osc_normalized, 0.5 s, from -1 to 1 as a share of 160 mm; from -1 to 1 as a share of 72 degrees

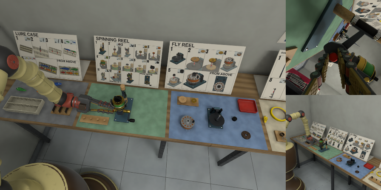R 431 -347 82, -29 -93 -21, 50 -33 80, 21. Base. Camera -58 -470 932, 54 -7 -84, -17 -99 -2

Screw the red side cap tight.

[-0.001, 0.001, -0.004, -0.003, 0.005, 0.003, 0.78, 0.000, 0.000, 0.000]
